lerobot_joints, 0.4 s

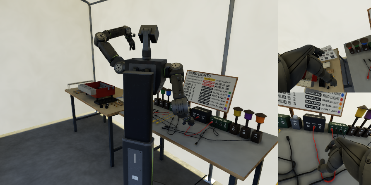R joints -62 15 7 127 -20 -25 90, 218 -294 895, 38 32 -86, 65 -76 1, 15, tips 14 20 90, 14 59 92, 6 36 62, -8 34 55, -17 32 50. L joints -8 131 35 97 117 -70 29, 479 306 1465, 0 0 -100, -100 0 0, 81, tips 13 10 103, 18 -89 104, 3 -90 105, -11 -90 102, -24 -88 86. Torso joints 890. Base. Camera -1211 -461 1570, 89 37 -28, 38 -92 0
{"right_j1.pos": -61.8, "right_j2.pos": 15.2, "right_j3.pos": 7.3, "right_j4.pos": 127.3, "right_j5.pos": -19.8, "right_j6.pos": -25.3, "right_j7.pos": 89.6, "right_grip.pos": 19, "right_thumb_x.pos": 14.0, "right_thumb_y.pos": 19.7, "right_thumb_z.pos": 90.3, "right_index_x.pos": 14.3, "right_index_y.pos": 58.9, "right_index_z.pos": 91.6, "right_middle_x.pos": 5.6, "right_middle_y.pos": 36.3, "right_middle_z.pos": 61.9, "right_ring_x.pos": -8.4, "right_ring_y.pos": 33.8, "right_ring_z.pos": 55.4, "right_little_x.pos": -17.5, "right_little_y.pos": 32.3, "right_little_z.pos": 50.3, "left_j1.pos": -8.5, "left_j2.pos": 130.9, "left_j3.pos": 34.6, "left_j4.pos": 97.0, "left_j5.pos": 116.6, "left_j6.pos": -70.2, "left_j7.pos": 29.4, "left_grip.pos": 100, "left_thumb_x.pos": 12.7, "left_thumb_y.pos": 10.4, "left_thumb_z.pos": 103.3, "left_index_x.pos": 17.7, "left_index_y.pos": -89.1, "left_index_z.pos": 104.2, "left_middle_x.pos": 3.3, "left_middle_y.pos": -89.5, "left_middle_z.pos": 105.2, "left_ring_x.pos": -10.6, "left_ring_y.pos": -90.1, "left_ring_z.pos": 102.1, "left_little_x.pos": -23.6, "left_little_y.pos": -87.9, "left_little_z.pos": 85.7, "t1.pos": 890.0, "forward.pos": 0.0, "left.pos": 0.0, "turn_left.pos": 0.0}

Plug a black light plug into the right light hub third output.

{"right_j1.pos": -62.0, "right_j2.pos": 19.5, "right_j3.pos": -2.1, "right_j4.pos": 125.5, "right_j5.pos": -22.8, "right_j6.pos": -19.1, "right_j7.pos": 83.0, "right_grip.pos": 19, "right_thumb_x.pos": 14.1, "right_thumb_y.pos": 19.5, "right_thumb_z.pos": 90.4, "right_index_x.pos": 13.8, "right_index_y.pos": 59.1, "right_index_z.pos": 91.6, "right_middle_x.pos": 5.6, "right_middle_y.pos": 36.4, "right_middle_z.pos": 61.8, "right_ring_x.pos": -8.4, "right_ring_y.pos": 33.9, "right_ring_z.pos": 55.3, "right_little_x.pos": -17.8, "right_little_y.pos": 32.8, "right_little_z.pos": 49.8, "left_j1.pos": -8.5, "left_j2.pos": 130.9, "left_j3.pos": 34.6, "left_j4.pos": 97.0, "left_j5.pos": 116.6, "left_j6.pos": -70.1, "left_j7.pos": 29.4, "left_grip.pos": 100, "left_thumb_x.pos": 12.7, "left_thumb_y.pos": 10.4, "left_thumb_z.pos": 103.3, "left_index_x.pos": 17.7, "left_index_y.pos": -89.1, "left_index_z.pos": 104.2, "left_middle_x.pos": 3.3, "left_middle_y.pos": -89.5, "left_middle_z.pos": 105.2, "left_ring_x.pos": -10.6, "left_ring_y.pos": -90.1, "left_ring_z.pos": 102.1, "left_little_x.pos": -23.6, "left_little_y.pos": -87.9, "left_little_z.pos": 85.7, "t1.pos": 890.1, "forward.pos": 0.1, "left.pos": 0.0, "turn_left.pos": 0.0}
